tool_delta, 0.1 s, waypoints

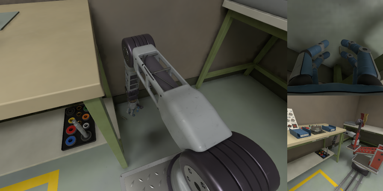R -78 849 562, 0 100 0, -56 0 -83, 30, tips 18 -23 147, 18 23 146, -18 23 147, -18 -23 146. Base. Head -19 49. Camera 1008, 0 76 65, 100 0 0

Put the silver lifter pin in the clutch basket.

R499499519500500500501i500500500m500500500r500500500 B500500500 E498500
